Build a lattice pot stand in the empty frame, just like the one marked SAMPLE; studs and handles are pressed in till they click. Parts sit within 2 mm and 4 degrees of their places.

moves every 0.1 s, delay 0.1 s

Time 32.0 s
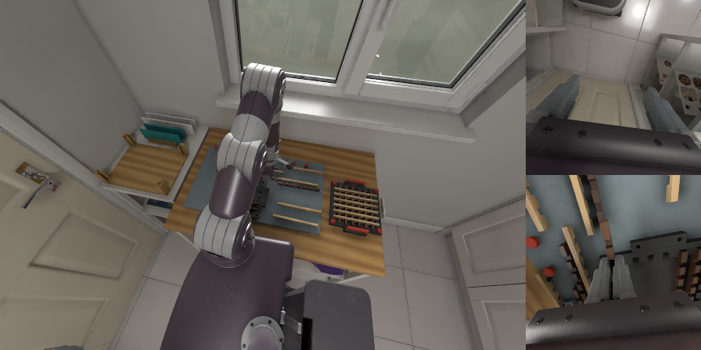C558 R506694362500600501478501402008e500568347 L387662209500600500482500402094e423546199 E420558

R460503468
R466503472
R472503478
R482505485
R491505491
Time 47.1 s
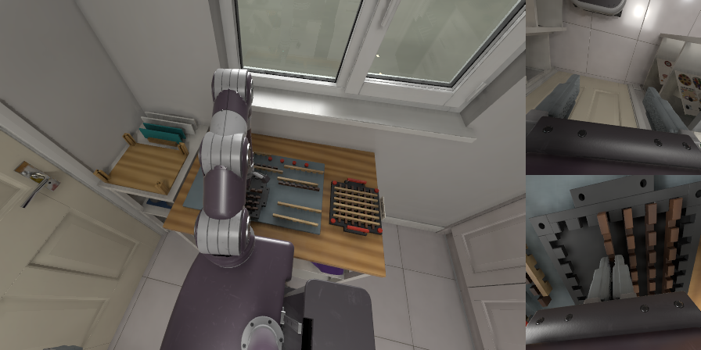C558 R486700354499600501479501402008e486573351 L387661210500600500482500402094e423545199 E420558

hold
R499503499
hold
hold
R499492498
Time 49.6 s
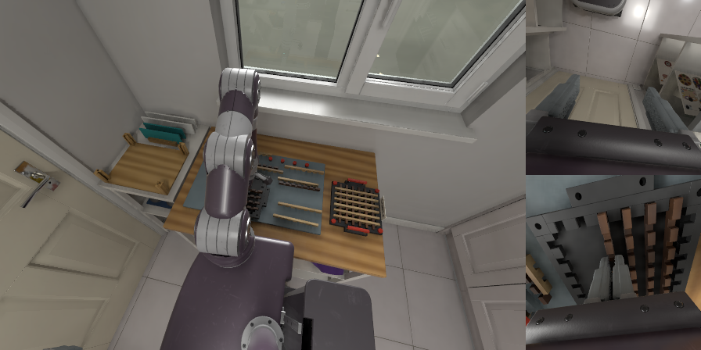C558 R487701353494600501479500402008e490574351 L388661210500600500482500402094e424545199 E420558

hold
hold
hold
R500499499500500500515
R500499499500500500510
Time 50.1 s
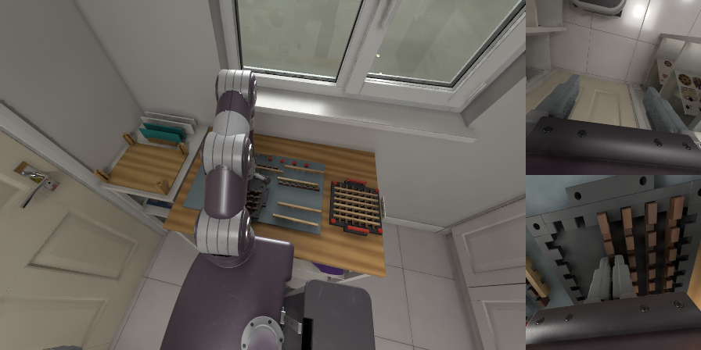C558 R486701353496600501479500402009e489574351 L387661209500600500482500402094e424545199 E420558

hold
hold
R501498499
R502492499500500497500e496492500 Le501500500
R502485502500500495500
R498483514
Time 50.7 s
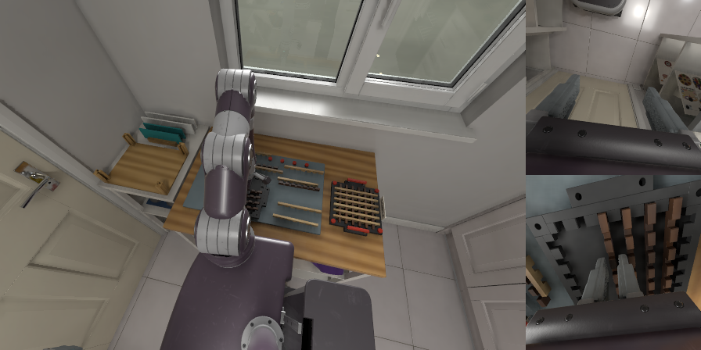C558 R486700353498600501479500402018e487572350 L387661209500600500482500402094e424546199 E420558

R494486529499500499500
R491491542
R490496550
R488499553
R488501551
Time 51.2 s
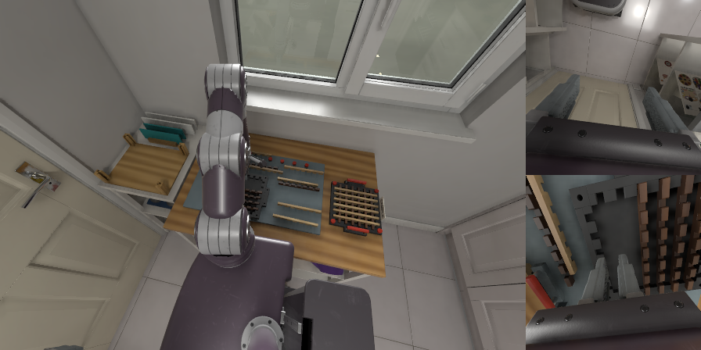C558 R482695374500600499479499402018e482573352 L387661210500600500482500402094e424546199 E420558

R490504544
R493507535501501500500
R496508522
R499506512
R500503504
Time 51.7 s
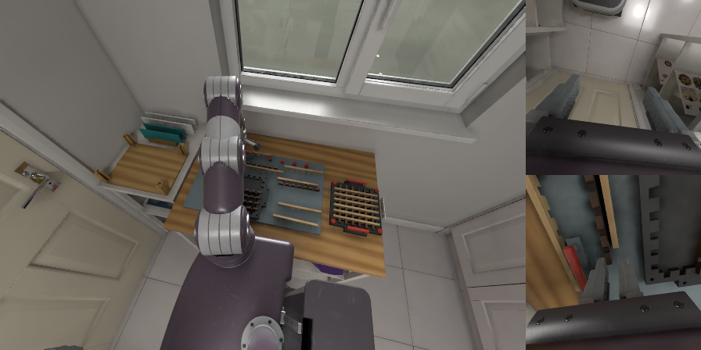C558 R478698392500600499478499402018e479582356 L387661209500600500482500402094e424546199 E420558

R501501500
hold
R501499499
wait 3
R501498499
hold
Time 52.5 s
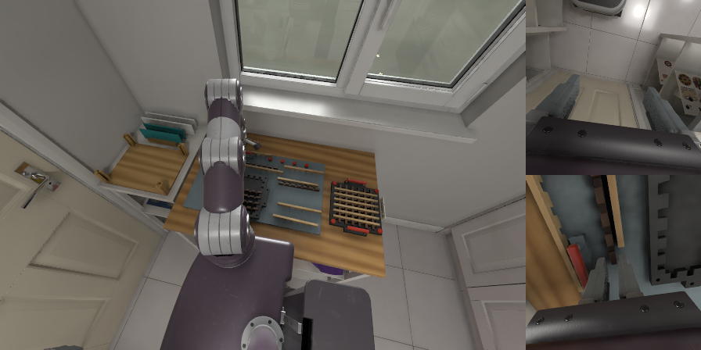C558 R478699393500600500478500402018e480583356 L387661209500600500482500402094e424546199 E420558

R501499499
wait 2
R500504499
R500512499
R500513499
R501507499
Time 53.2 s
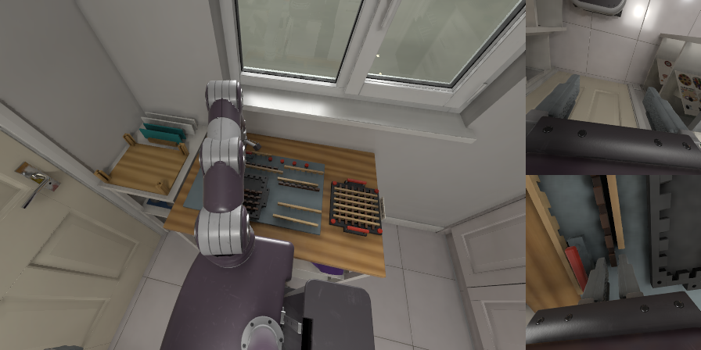C558 R478702393500600500478500402018e480586357 L387661209500600500482500402094e424546199 E420558

R501501499
hold
hold
R500499499501500501482
hold
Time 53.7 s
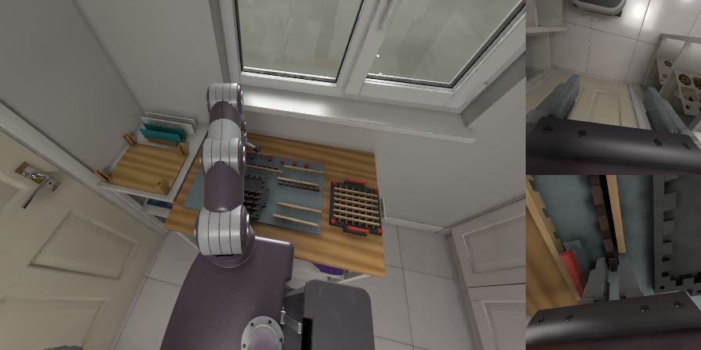C558 R478704393500600500478500402018e480586357 L387661209500600500482500402094e424546199 E420558

R501499500500500500500
hold
hold
R500491499
R500480498
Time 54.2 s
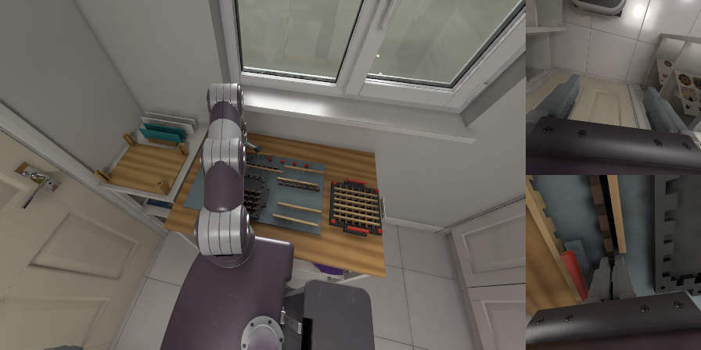C558 R479704393500600500478500402008e480586357 L387661209500600500482500402094e424546199 E420558

R496476492
R490480482
R484487473
R480492467
R477495463
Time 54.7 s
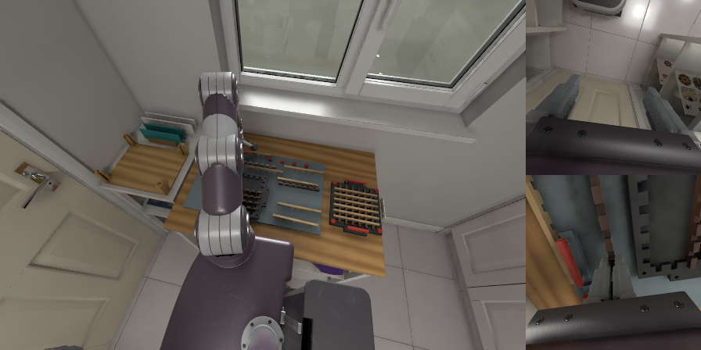C558 R473694385500600501478501402008e475574352 L387661209500600500482500402094e424546199 E420558

R476497463
R478500466
R482504471
R487506478
R493506487
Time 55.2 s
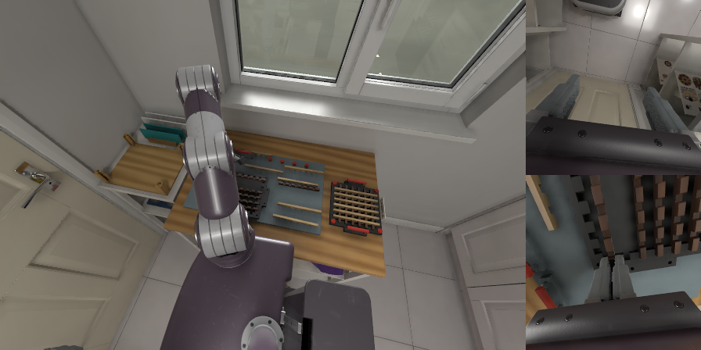C558 R462695369500600500478500402008e466571348 L387662210500600500482500402094e424546199 E420558

R498504493500499500500
hold
hold
R500500499
R501505499500500499500
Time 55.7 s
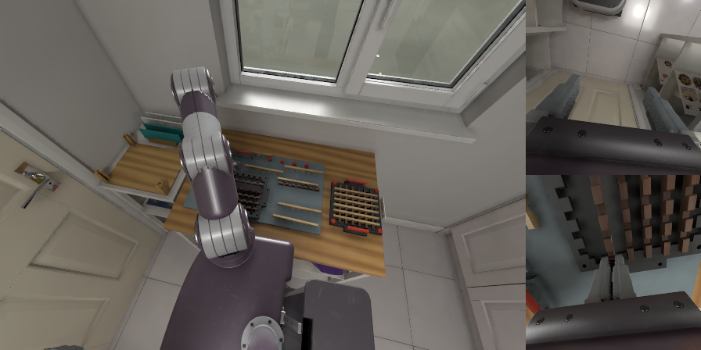C558 R461697366500600500479500402008e465572349 L387661209500600500482500402094e424546199 E420558

R503509498500500497500
R502509498500500497500
R501507499500500498500
R498504499
R496501500
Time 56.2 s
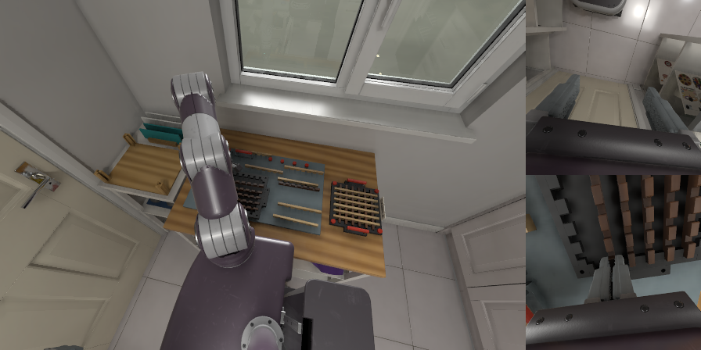C558 R461701366504600500479500402008e463576350 L387661209500600500482500402094e424546199 E420558

R497500499500500502500
R499500500501500504500
R501501500501500504500
R502501499
hold
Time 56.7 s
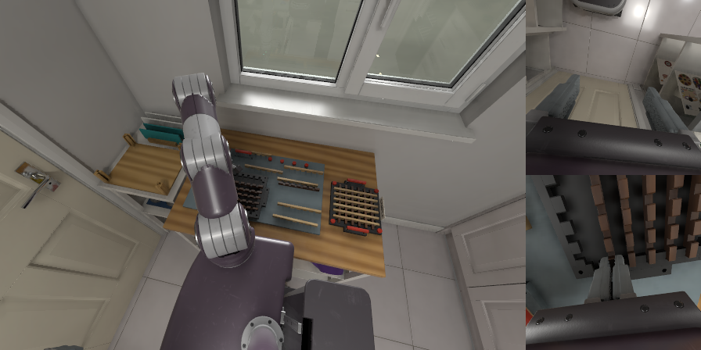C558 R460702366500600500479500402008e464576351 L387661210500600500482500402094e424546199 E420558

hold
R501499499
hold
R501499499500500500515
R501499499500500500510
hold
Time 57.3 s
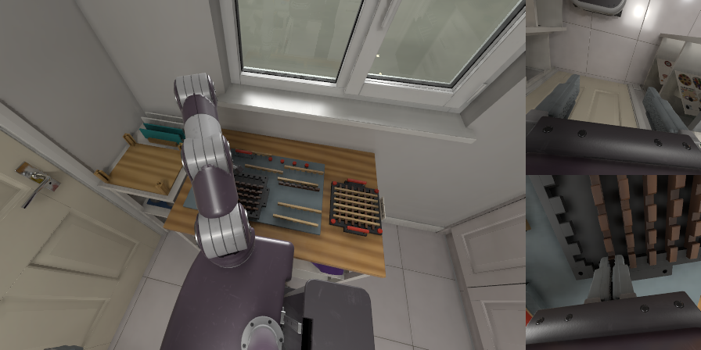C558 R461702366500600500479500402022e465577351 L387661209500600500482500402094e424546199 E420558

hold
R500498499
R500491499
R503484499500500501506
R515484498
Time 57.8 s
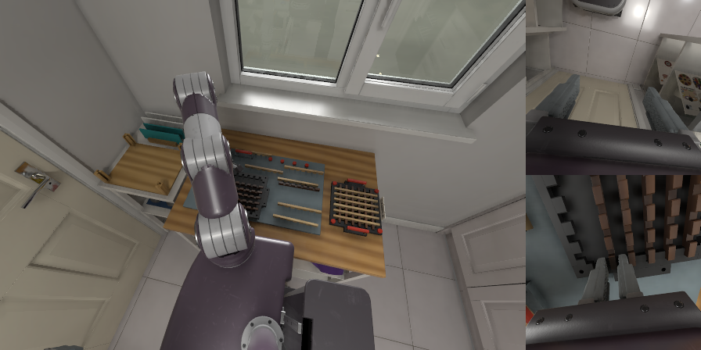C558 R461699366500600500479500402024e465574349 L387662209500600500482500402094e424546199 E420558

R529488498500500500500
R544492498
R554494500
R558495499
R558495498
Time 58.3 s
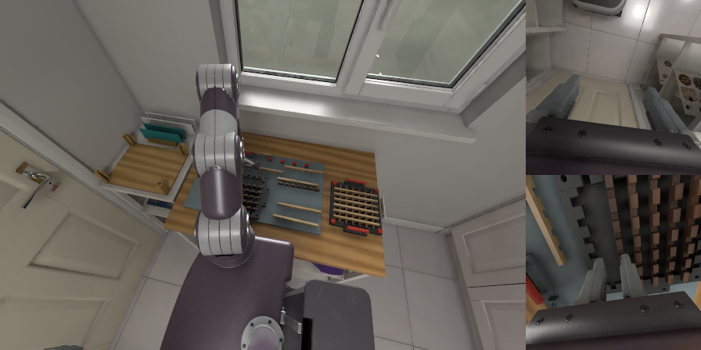C558 R483695366499600500479500402024e484569349 L387661210500600500482500402094e424546199 E420558

R557495497
R556497496
R556498497
R556498498
R556499497
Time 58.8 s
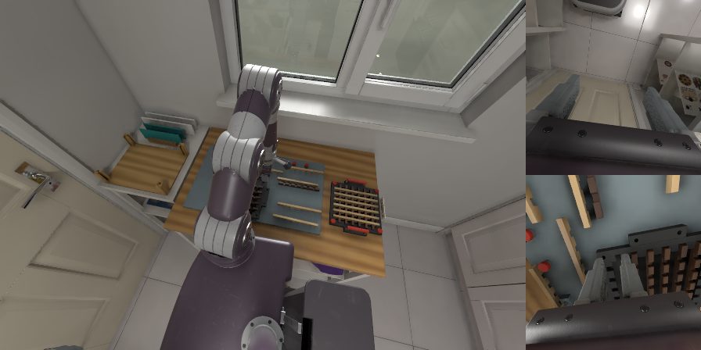C558 R513693365499600500479500402024e506569345 L387661209500600500482500402094e424546199 E420558

R556500497
R557500497
R557499497
R556500498
R555501499
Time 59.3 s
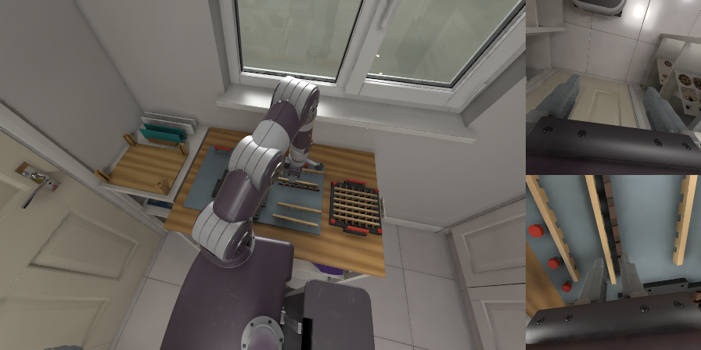C558 R542694364499600500479500402024e524574338 L387661210500600500482500402094e423546199 E420558

R556503500
R556504501
R549505499
R539505497
R525504497
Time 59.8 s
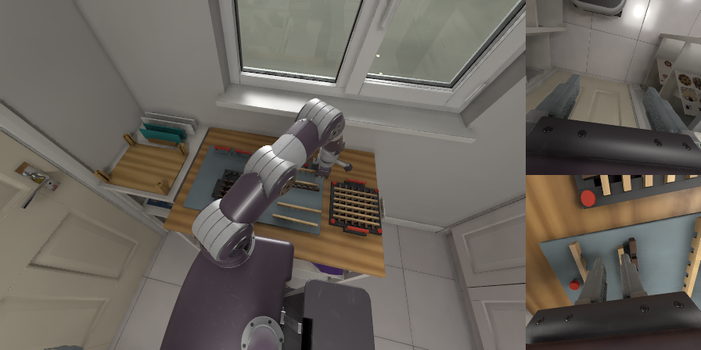C558 R568696363499600500479499402024e537585333 L387661209500600500482500402094e423546199 E420558

R513503498
R505501499
hold
hold
hold
hold
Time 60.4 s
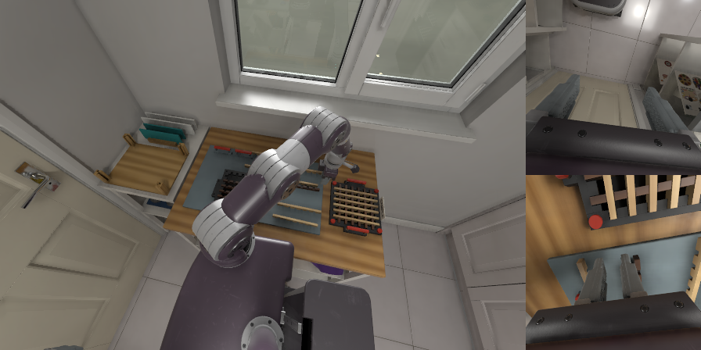C558 R572697363500600500479500402024e539587332 L387661210500600500482500402094e423546199 E420558

hold
R498499500
hold
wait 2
R499505499
R499512499
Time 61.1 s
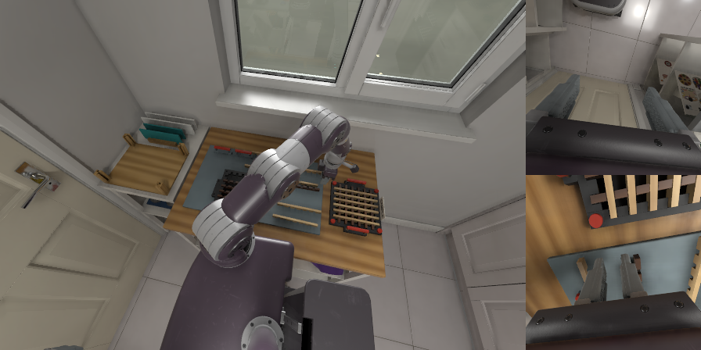C558 R572697363500600500479500402024e539588333 L387661210500600500482500402094e423546199 E420558

R499515499
R499513500
R498507500
R496503500
R490500501
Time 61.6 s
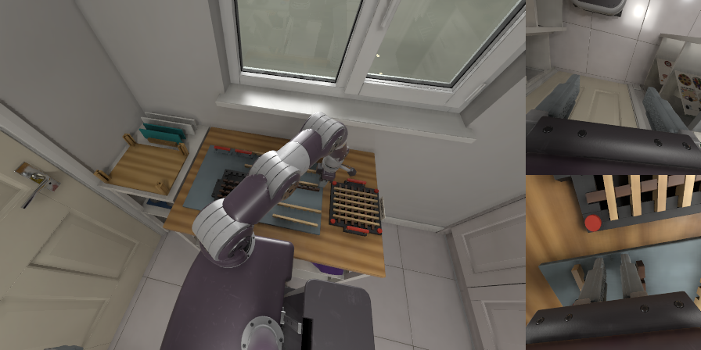C558 R571704363500600500479500402024e539592333 L387661209500600500482500402094e423546199 E420558

R484499502
R480499503
R481499502
R486499501
R492498500
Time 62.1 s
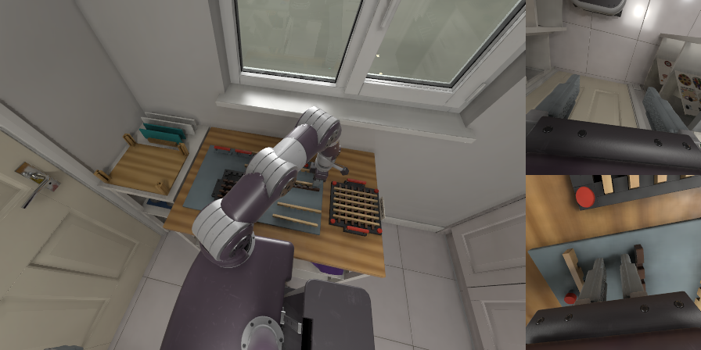C558 R563704365500600500479500402024e535589336 L387661210500600500482500402094e423546199 E420558

R497492500
R501486500
R501488500
hold
hold
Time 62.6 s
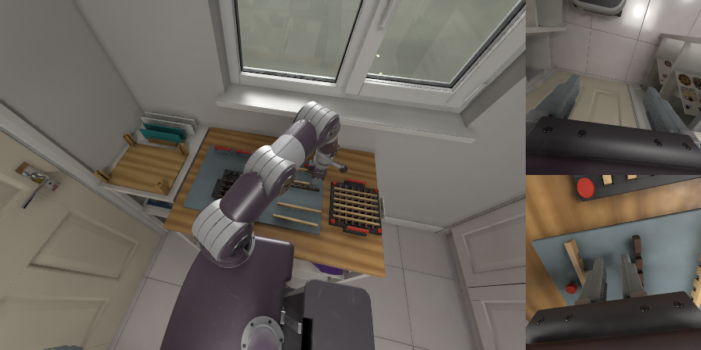C558 R562700365500600500479500402024e535586336 L387661210500600500482500402094e423546199 E420558

hold
R498496485500500500494
R496494472
R496495474501499500500
R498498485
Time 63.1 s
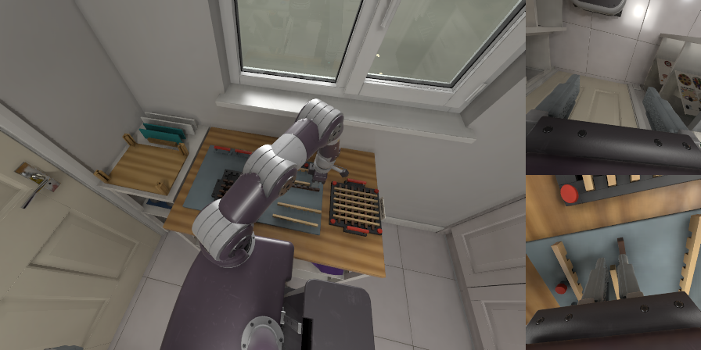C558 R561699357500600501480501402018e536581332 L387661209500600500482500402094e423546199 E420558

R499500494
hold
hold
hold
R500507498
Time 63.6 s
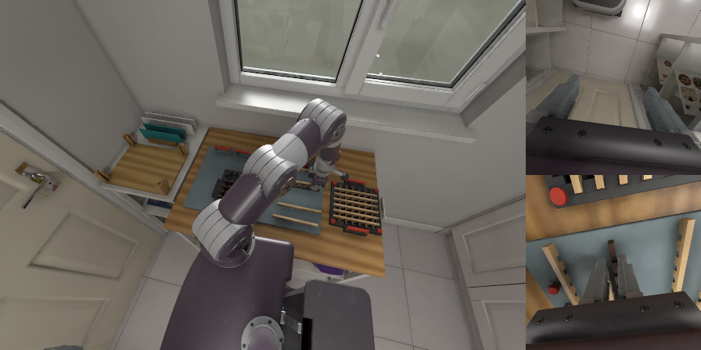C558 R561699356500600500480500402018e536581331 L387661209500600500482500402094e423546199 E420558

R500514498
R500512499
R500505500
R500500500500500499500
hold
